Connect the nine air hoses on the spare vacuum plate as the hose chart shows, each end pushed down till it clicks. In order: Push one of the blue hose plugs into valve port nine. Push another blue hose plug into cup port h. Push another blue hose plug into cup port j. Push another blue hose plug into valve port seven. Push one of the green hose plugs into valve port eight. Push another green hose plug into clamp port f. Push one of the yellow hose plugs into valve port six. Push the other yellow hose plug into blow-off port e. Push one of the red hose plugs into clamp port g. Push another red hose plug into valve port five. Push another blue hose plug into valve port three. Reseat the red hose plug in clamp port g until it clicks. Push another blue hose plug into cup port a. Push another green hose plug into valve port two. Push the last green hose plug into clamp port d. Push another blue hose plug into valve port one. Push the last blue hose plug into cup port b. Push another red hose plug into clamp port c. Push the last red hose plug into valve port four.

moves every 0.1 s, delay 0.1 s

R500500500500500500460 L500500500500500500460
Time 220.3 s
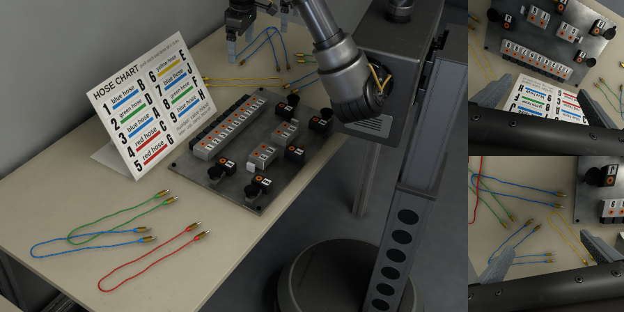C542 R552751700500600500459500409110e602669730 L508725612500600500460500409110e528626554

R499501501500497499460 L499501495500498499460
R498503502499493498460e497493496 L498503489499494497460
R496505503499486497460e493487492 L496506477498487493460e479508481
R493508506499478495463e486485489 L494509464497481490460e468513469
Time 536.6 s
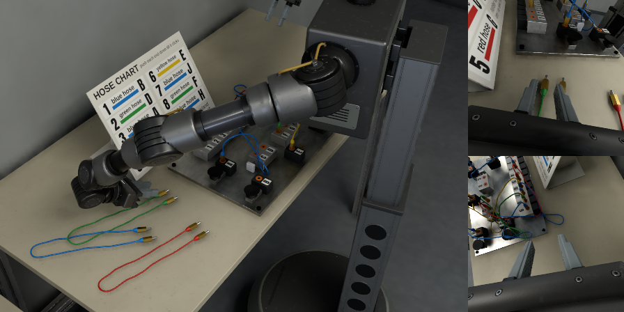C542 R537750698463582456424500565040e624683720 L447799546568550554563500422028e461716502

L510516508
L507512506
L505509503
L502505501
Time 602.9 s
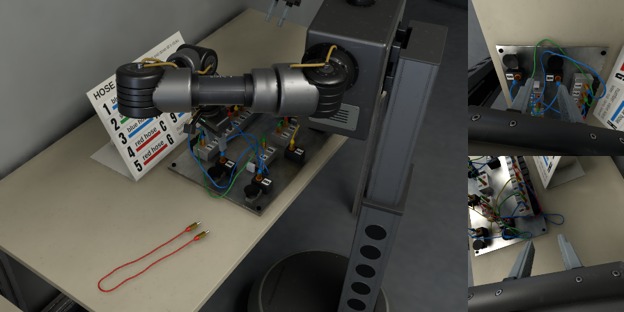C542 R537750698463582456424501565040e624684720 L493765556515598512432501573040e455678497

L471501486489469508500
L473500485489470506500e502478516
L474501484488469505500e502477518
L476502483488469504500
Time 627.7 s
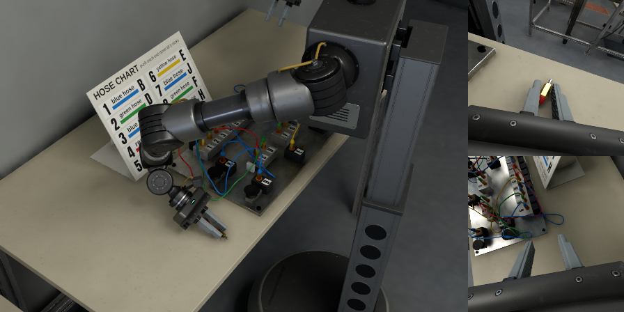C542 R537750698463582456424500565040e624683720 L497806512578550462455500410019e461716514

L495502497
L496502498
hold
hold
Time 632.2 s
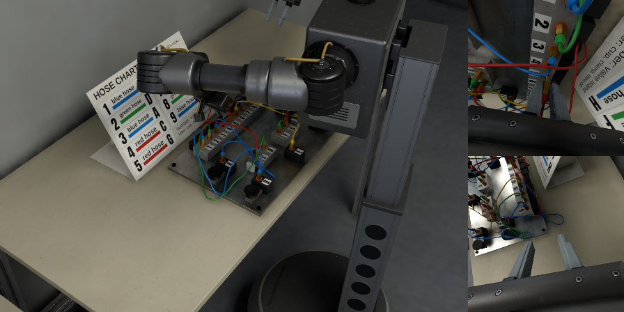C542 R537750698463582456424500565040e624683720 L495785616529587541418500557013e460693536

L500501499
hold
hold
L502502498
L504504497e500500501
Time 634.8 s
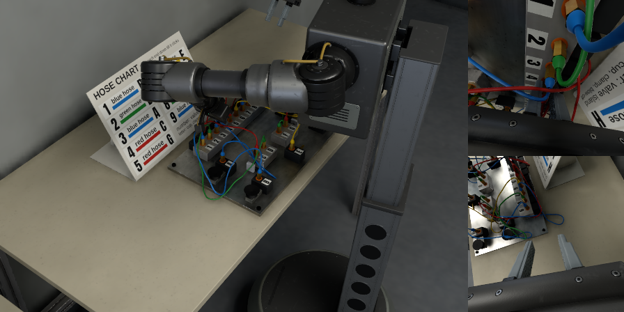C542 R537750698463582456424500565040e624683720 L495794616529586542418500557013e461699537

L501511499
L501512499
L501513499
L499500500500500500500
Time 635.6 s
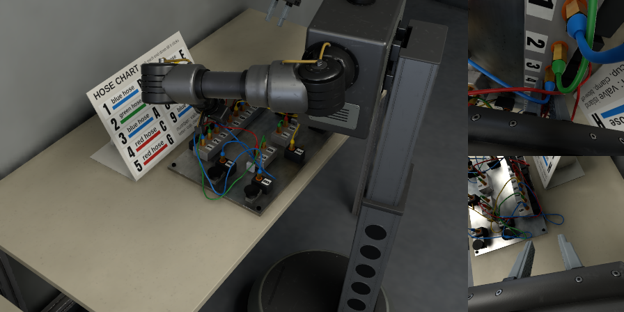C542 R537750698463582456424500565040e624683720 L495795616529586542418500557013e461701537

hold
hold
L501500499
L501499499
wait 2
L501499499499500500510
L501499499499500500509
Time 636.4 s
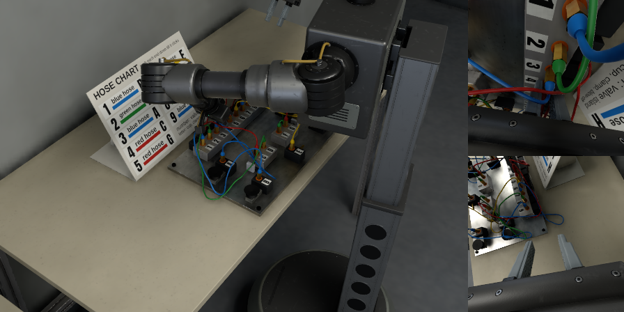C542 R537750698463582456424500565040e624683720 L495795616528586542418500557013e461701537

hold
hold
hold
hold
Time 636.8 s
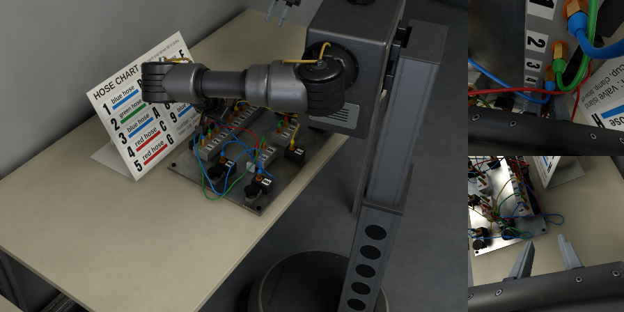C542 R537750698463582456424500565040e624683720 L495795616528587541418500557017e461700537

L499497498
L497492496
L495483493
L493473490
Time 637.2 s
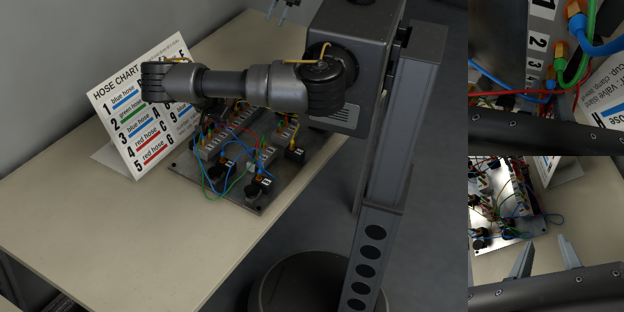C542 R537750698463582456424500565040e624683720 L495794615528587541418500557022e461699536

L492464489
L494458491e493466486
L496455495e495464491
L499456498e496465493
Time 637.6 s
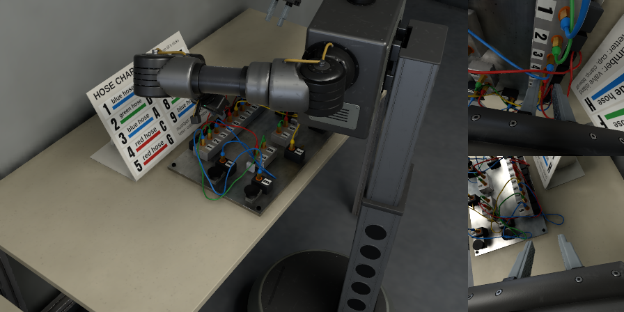C542 R537750698463582456424500565040e624683720 L492781612528587541418500557022e458690531

L500464499e498473494
R500500500 L500474500e499479496
L499484499
hold
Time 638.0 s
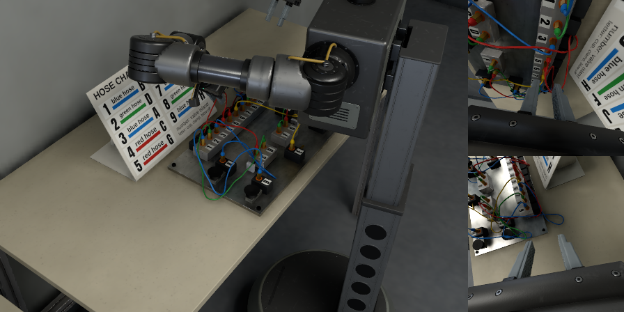C542 R537750698463582456424500565040e624683720 L492766611528587541418500557022e457678528

L500498500
hold
hold
L499499492501500500540
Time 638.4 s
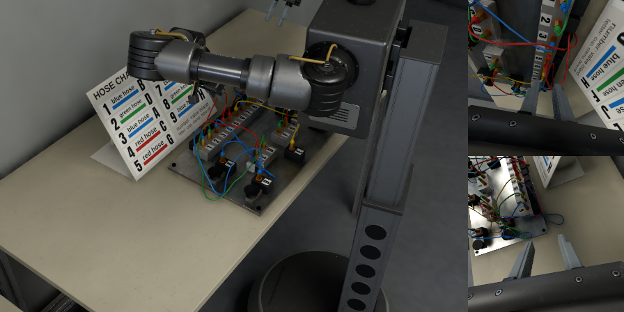C542 R537750698463582456424500565040e624683720 L492764611528587541418500557022e457677528

L498497482501500500540
L495494467500500500540
L492491453500500500535
L491490443e497489443
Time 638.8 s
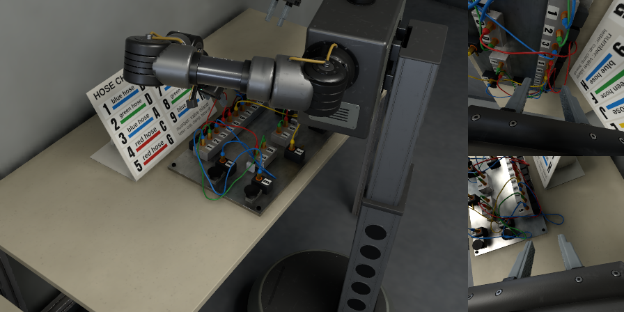C542 R537751698463582456424500565040e624683720 L491763602528587541418500557057e456676522

L491489438e501488438
L491489439e505487438
L492490445
L494493458
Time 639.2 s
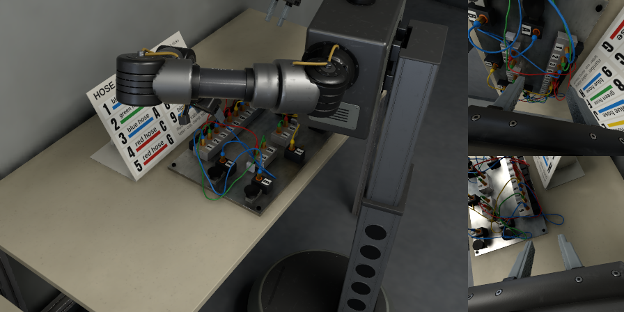C542 R537750698463582456424500565040e624683720 L487759579528586542418499557070e456671498

L496495473
L498498486
hold
hold
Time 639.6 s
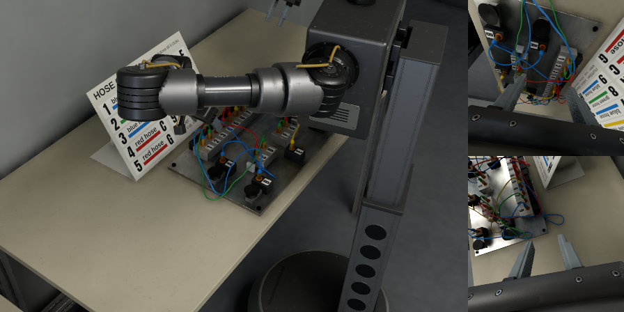C542 R537750698463582456424500565040e624683720 L486757569528586542418499557070e458670484

hold
hold
hold
hold
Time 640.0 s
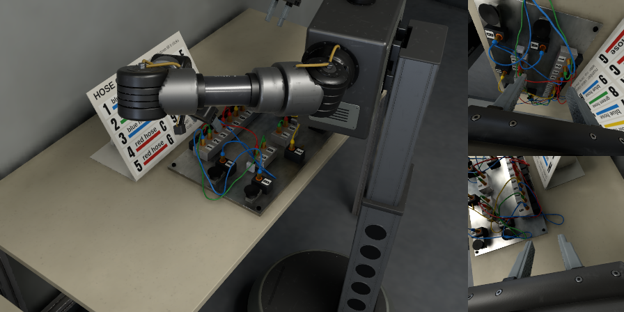C542 R537750698463582456424500565040e624683720 L486757569528587541418500557070e459670484

hold
hold
hold
hold
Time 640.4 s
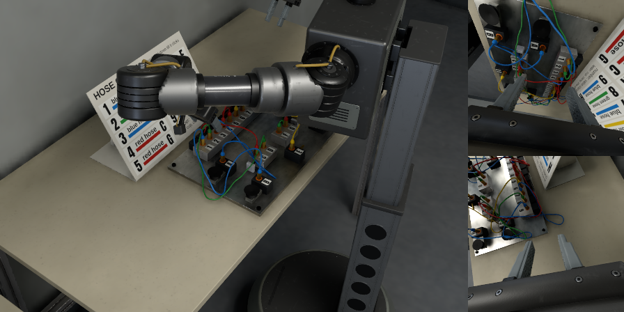C542 R537750698463582456424500565040e624683720 L486757569528587541418500557070e459670484

done
